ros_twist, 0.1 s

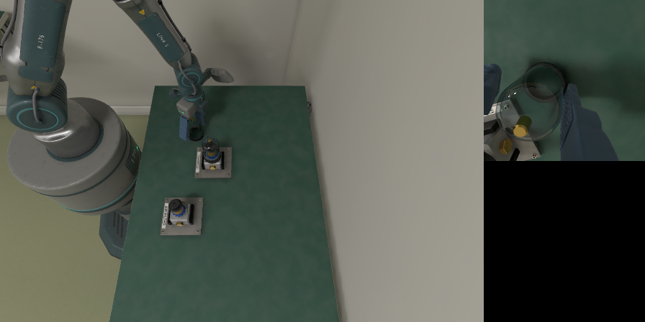R 416 60 890, 0 0 -100, 69 72 0, 72. Base. Camera 474 -535 1695, 8 46 -89, 99 -15 0

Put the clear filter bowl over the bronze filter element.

twist: {linear: {x: -0.009, y: 0.005, z: -0.015}, angular: {x: 0.00, y: 0.00, z: 0.00}}
gripper: {position: 0.072}
cmd_vel: {linear: {x: 0.000, y: 0.000}, angular: {z: 0.00}}
